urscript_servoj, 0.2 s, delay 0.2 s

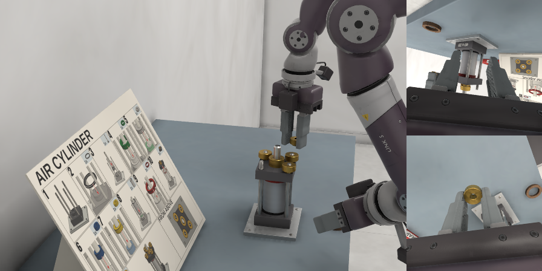R joints -5 44 33 77 -1 26 -68, 485 -152 126, 1 -1 -100, -96 28 -1, 25. L joints 4 52 64 95 -32 -80 -20, 350 90 80, 66 -48 -58, 59 81 0, 42. Torso joints 889. Base. Camera 173 1162 633, 34 -87 -35, -93 -37 1
servoj([-0.0910, 0.7655, 0.5810, 1.3398, -0.0241, 0.4453, -1.1789]) # right
rq_move(188) # right
servoj([0.0633, 0.9077, 1.1197, 1.6592, -0.5610, -1.4030, -0.3422]) # left
rq_move(141) # left
set_torso([0.889])
set_base([0.000, 0.000, 0.0000])

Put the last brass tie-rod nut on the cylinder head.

servoj([-0.1780, 0.5875, 0.5106, 1.4138, -0.0051, 0.6298, -1.3089]) # right
rq_move(255) # right
servoj([0.0630, 0.9068, 1.1193, 1.6600, -0.5604, -1.4022, -0.3420]) # left
set_base([0.000, 0.000, -0.0001])
